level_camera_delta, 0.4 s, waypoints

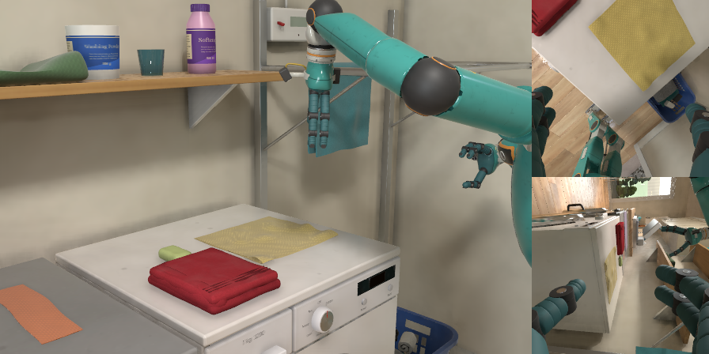R 552 334 1515, -76 14 -64, -10 -99 -9, 69, tips 0 -44 145, 12 43 147, -12 43 147. L 103 173 1201, -6 98 19, -2 -19 98, 126, tips 0 75 145, 12 -74 147, -12 -74 147. Camera 1317, 0 23 97, 100 0 0

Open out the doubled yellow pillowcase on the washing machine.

R500500500500500500501t500500500i500500500m500500500 L441532565505441498500
